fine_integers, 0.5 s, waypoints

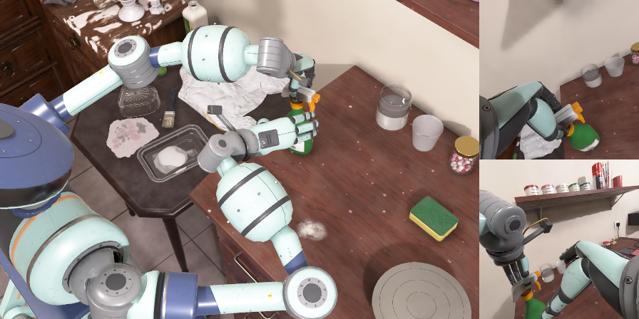R 562 -127 264, 65 43 -62, 68 -69 23, 96, tips 15 -12 123, 21 106 124, 4 106 125, -13 107 122. L 681 -49 211, 0 1 -100, -96 -28 0, 22, tips 15 -26 124, 21 -62 126, 4 -64 125, -12 -64 122. Camera -22 -776 1286, 34 50 -80, 76 -64 -7
56174,-12747,26417,-24615,-11722,-12992,9600,1496,-1199,12308,2111,10567,12423,395,10620,12530,-1254,10670,12162,68065,-4935,21099,-25065,18896,120,2239,1531,-2560,12446,2093,-6245,12607,428,-6354,12549,-1234,-6404,12165

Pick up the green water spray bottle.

56175,-12748,26416,-24615,-11723,-12994,9600,1493,-1193,12310,2113,10562,12425,393,10616,12531,-1256,10666,12164,67902,-4972,21170,-25064,18900,123,365,1824,-5813,11268,1995,-4166,11868,423,-5321,12190,-1251,-5553,12015
